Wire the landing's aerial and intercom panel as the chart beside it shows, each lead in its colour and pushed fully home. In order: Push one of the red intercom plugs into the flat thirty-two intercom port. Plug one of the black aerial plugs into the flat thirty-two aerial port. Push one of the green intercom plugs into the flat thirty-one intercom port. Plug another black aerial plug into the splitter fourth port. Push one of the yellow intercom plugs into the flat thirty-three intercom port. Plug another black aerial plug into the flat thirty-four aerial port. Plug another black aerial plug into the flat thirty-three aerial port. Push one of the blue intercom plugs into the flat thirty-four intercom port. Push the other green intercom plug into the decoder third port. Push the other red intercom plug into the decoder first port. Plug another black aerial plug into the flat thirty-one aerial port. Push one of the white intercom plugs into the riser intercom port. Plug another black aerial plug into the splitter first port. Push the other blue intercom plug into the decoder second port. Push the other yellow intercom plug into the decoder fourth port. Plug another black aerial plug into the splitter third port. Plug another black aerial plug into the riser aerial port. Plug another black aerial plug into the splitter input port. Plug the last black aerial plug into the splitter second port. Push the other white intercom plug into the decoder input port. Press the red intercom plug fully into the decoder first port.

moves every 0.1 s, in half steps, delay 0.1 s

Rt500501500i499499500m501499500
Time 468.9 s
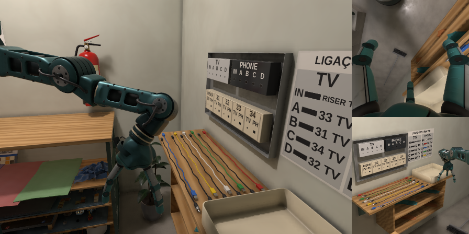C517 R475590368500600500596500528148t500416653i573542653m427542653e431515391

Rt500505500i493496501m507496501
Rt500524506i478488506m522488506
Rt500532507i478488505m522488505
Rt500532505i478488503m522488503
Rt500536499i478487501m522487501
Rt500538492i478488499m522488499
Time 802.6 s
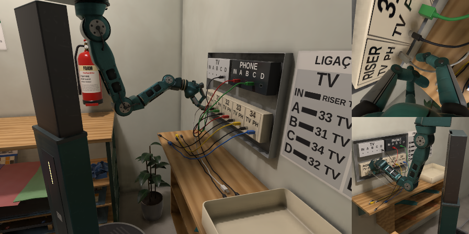C517 R541570525564577505424564485028t500529606i517510653m485509653e437561489

Ri482490488m518490488
Ri483490487m517490487
hold
hold
Rt500500498
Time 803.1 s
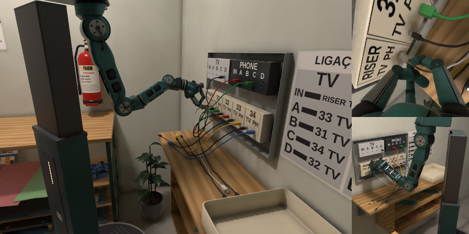C517 R541570525564577505424564485015t500529605i509505648m493504648e437561489

hold
Rt500500499
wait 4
R500498497
hold
hold
hold
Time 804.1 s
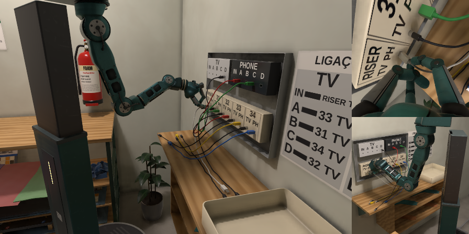C517 R541570525564577505424564485015t500529605i509505648m493504648e437561489

R507502502
R514504505
R518504507
R521504504t500500501
R524502505
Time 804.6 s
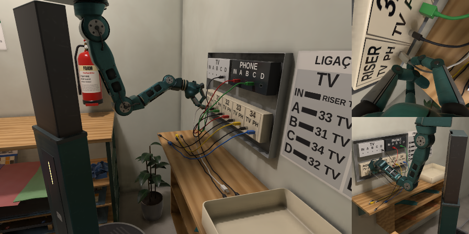C517 R541571525564577505424564485015t500529605i509505647m493504647e438561489

R521502504
R521500504t500500501
R524502505
hold
hold
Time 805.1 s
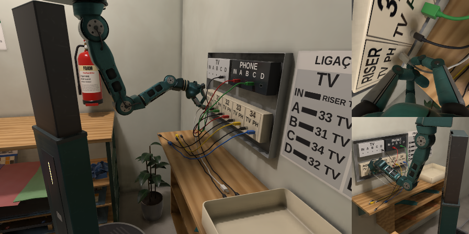C517 R542571525563577505424563485015t500529607i509505647m493504646e439560490

hold
R515498504
R508496501
R502496499
R499496498
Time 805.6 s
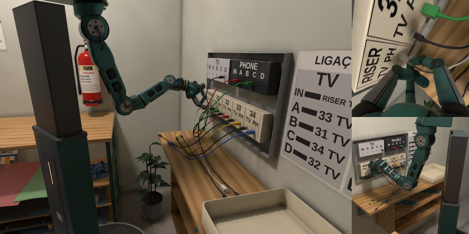C517 R542571525564577505424564485015t500530607i509505647m493504647e438561489

R499496498
hold
hold
Rt500500498
hold
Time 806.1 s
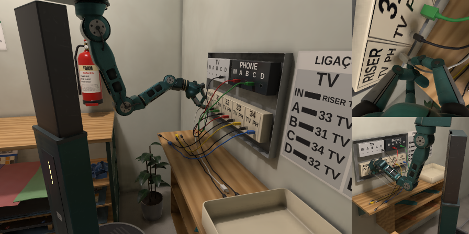C517 R542571525564577505424564485015t500529605i509505647m493504647e438561489

hold
Ri509505500m491505500
Ri509505499m491505499
Rt500500501
Rt500500502i508505502m491505502
Ri502501504m497502504
Ri497498503m502499503
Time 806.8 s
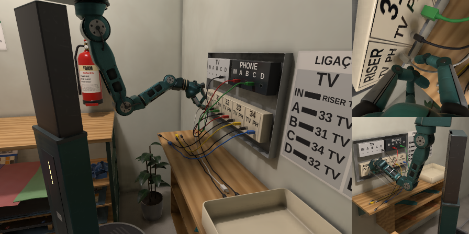C517 R542570525564577505425564485031t500530606i519511647m483510647e438561489

Ri495497503m504498503
Ri497498503m502499503
hold
hold
hold
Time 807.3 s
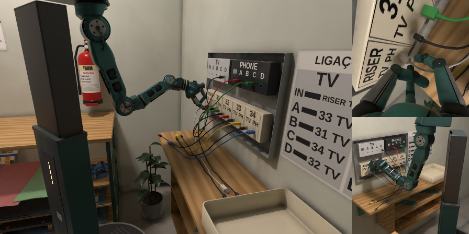C517 R542571525564577505424564485027t500530607i515509653m484509652e438561489

hold
R492488499500496487500
R481478494502492473500
R464472492502486463500
R451470492503480458500
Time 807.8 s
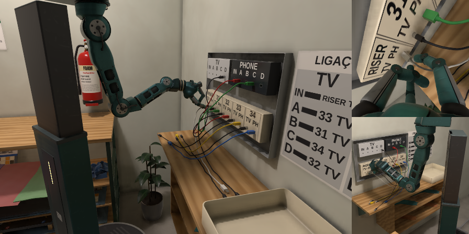C517 R539566524575565509437575482027t500530607i515509653m484509652e430563485

R442480493500472457500
R442496496497466460500
R445514504496462468500
R451528512496460475500
R456536515497458482500
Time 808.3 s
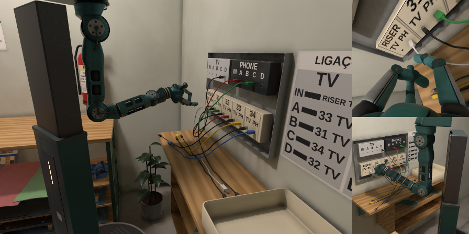C517 R525565525586539533472590467027t500530607i515509653m484509652e410564474

R458544517496454491500
R453550518495452496500
R446554518494450502500
R435556514492448506500
R424560509489444508500
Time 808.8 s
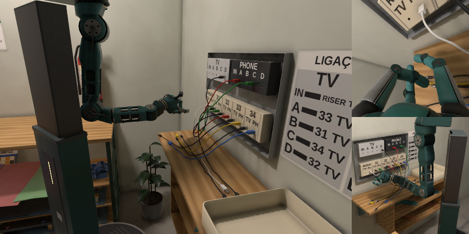C517 R510579530565540565491589454027t500529607i515509653m484509652e406563476

R418564507486444511500
R420566507484444512500
R429566508484444515500
R439564508482444516500
R453562510480446517500
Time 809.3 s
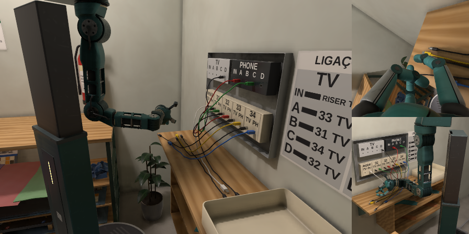C517 R489597533522555580507581442027t500530607i515509653m484509652e413564478

R464558512480446517500
R476554511478450517500
R486548511478456514500
R493538508481464512500
R498526507484474509500
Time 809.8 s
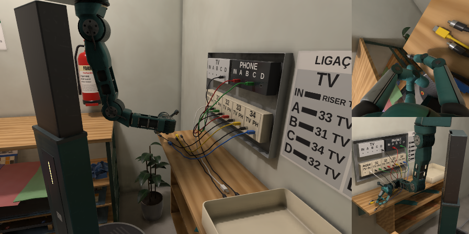C517 R481611535481569570522572434027t500530607i515509653m484509652e433563479

R500514503489486506500
R500504500496496501500
hold
hold
R497504512
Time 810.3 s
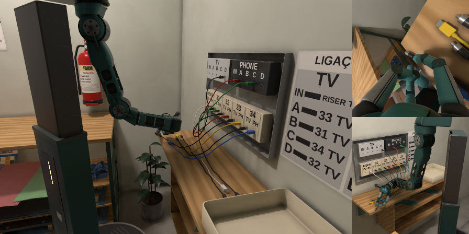C517 R481613535476572565525570433027t500529607i515509653m484509652e437562480

R494510522
R494520519
R497526510
R498528504
R500524500
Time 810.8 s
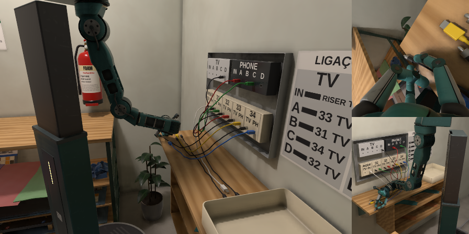C517 R480618539476572565525570433027t500530607i515509653m484509652e439561481

R502514499
Ri502501501
Ri505503502m497502503
Ri507504503m495503504
Ri494496500m508496501
Ri484490491m516491491
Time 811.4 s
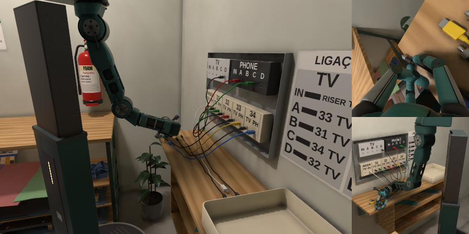C517 R480619539476571566525570433024t500529607i514508652m487508652e440561481

hold
Ri490495494m509495494
Ri492496495m509496495
Ri492497496m508496496
Ri492497496m508496496
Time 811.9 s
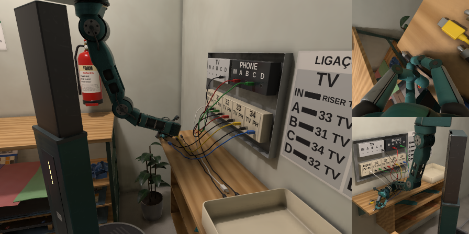C517 R480620539476572565525570433016t500530607i509505650m492505650e440561481

hold
hold
hold
R498496501
R498488501
R500476500t500500499
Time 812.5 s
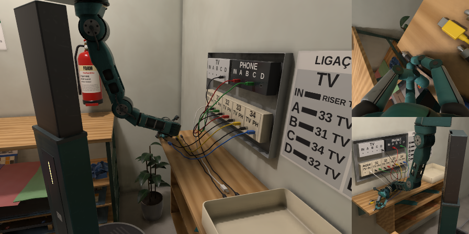C517 R480619539476572565525570433017t500530607i509505650m492505651e439561481

R502468499m510494494
R502462499m512493493
R500462500t500500501m513493493
R500474500m513493492
Rm513493492
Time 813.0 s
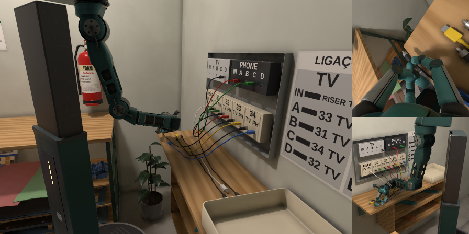C517 R480610539476572565525569432016t500530606i510506651m493504651e436562480

Rt500500498i491495494
hold
hold
hold
hold
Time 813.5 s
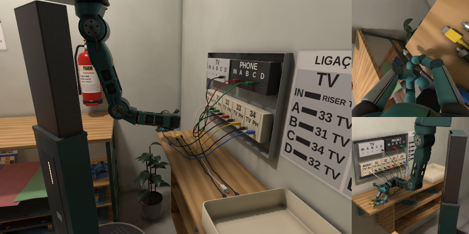C517 R480610539476572565525570433015t500530605i511506651m495503650e436562480

hold
R501486502489496496500
R504468502478490491500
R510446503468486484500
R516428501462488479500
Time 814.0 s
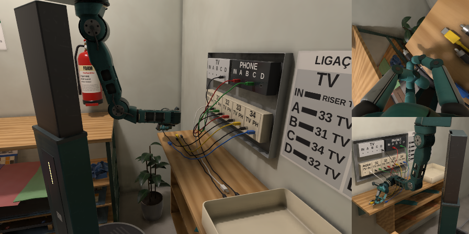C517 R481606539476579556531561427015t500529605i511506651m495503650e436562481

R523410498459500476500
R531398494461512472500
R537394492467524470500
R544396492473534468500
R547404490483540470500
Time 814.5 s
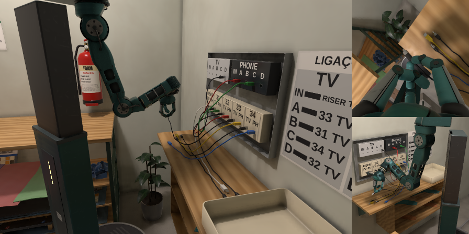C517 R489581536502597526533524409015t500530605i511506651m495503649e440561486

R547410490491544472500
R547416490497546472500
R547420490502548473500
R546424488508548474500
R544428489512548476500
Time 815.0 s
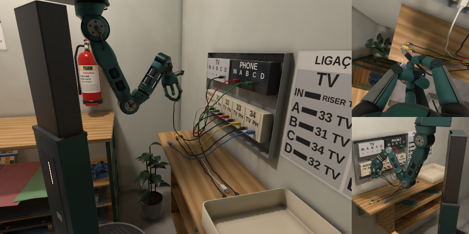C517 R503558533534593513497515401014t500529605i510506651m496502649e445558491

R547428490515548476500
R550430490518546477500
R553432488518546477500
R555436486518546477500
R556440488519546476500
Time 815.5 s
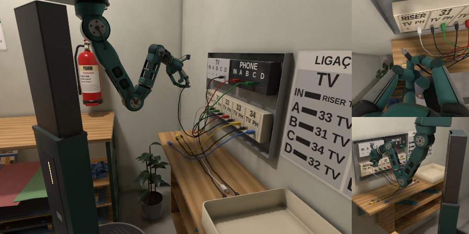C517 R517539530557582507461534414014t500530605i510506650m496502649e450555496

R554448489519544476500
R556456491516542475500
R555466494513538478500
R548478497508532481500
R536486498504524485500
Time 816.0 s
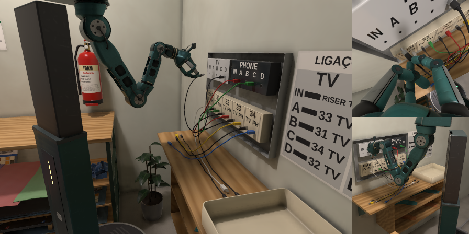C517 R532527527572569494442555439014t500529605i510506650m496502649e452553501

R519494498
R506498498
hold
hold
hold
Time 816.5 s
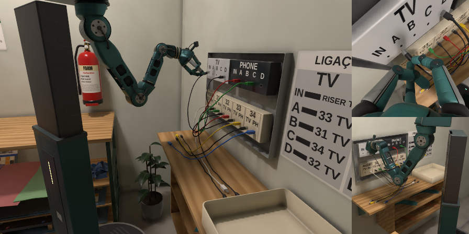C517 R536526526575565488441558444014t500530605i510506650m496502649e452553502

Rt500500501
hold
R498502501500502500500
hold
hold
hold
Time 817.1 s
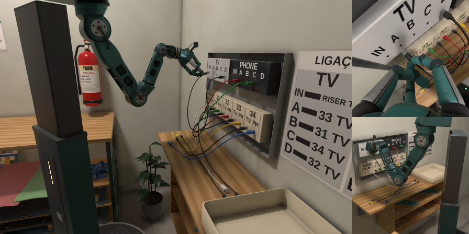C517 R535526526575565488440558445014t500530606i510506650m496502649e452553502

hold
R503498500498502507500
R506498501494502515500
R506498501493504520500
R506498501493504520500
R506498501492506519500
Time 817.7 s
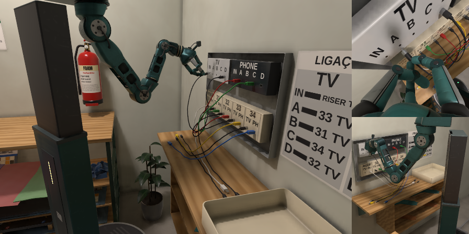C517 R536526526566573483432548444014t500530606i510506650m496502649e458548506

R506498501492506519500
R506496501493504520500
R506496501494504519500
R503498500497502512500
hold
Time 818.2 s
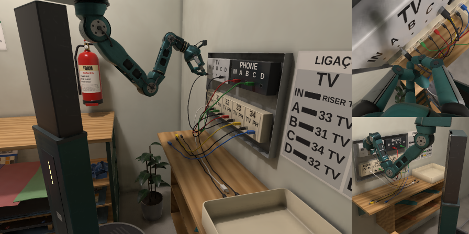C517 R537526526553582476424533444014t500530606i510506650m496502649e466541511

hold
hold
hold
R504498502496504505500
R506496505493506510500
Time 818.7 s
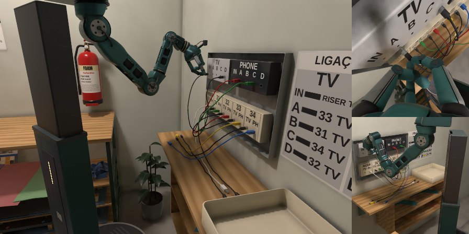C517 R537526526551582475423531445014t500530606i510506650m496502649e466540512

R506496505
R505498504
R508500501
R508498501
R508498501
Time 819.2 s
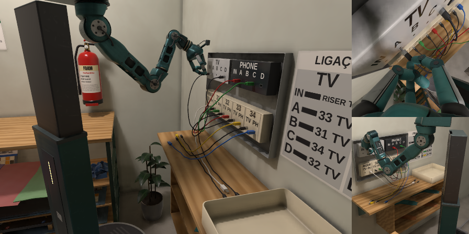C517 R539525527548583472421527445014t500530606i510506650m496502649e469538513

R510500503
R510500503
R508500501
R507500502
R507502502
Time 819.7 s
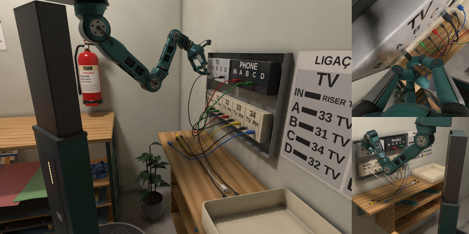C517 R540525527548583472421527446014t500530606i510506650m496503649e469537513

hold
hold
R510502503
R514504502
R518502504
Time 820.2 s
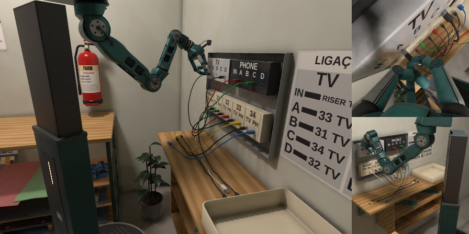C517 R541525527548583472421527446015t500530606i510506650m495503649e469537513

R522502506
R523502508
R522504506
hold
R519504506t500500501
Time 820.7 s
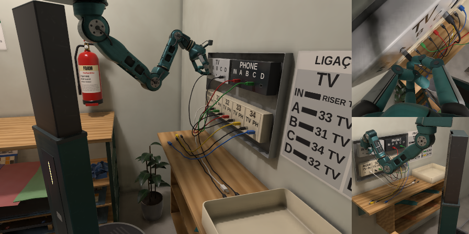C517 R542525528547583472420527446015t500530606i511506650m495503650e470536513

hold
hold
R512504503
R506502501t500500498
R500502500
R496502498
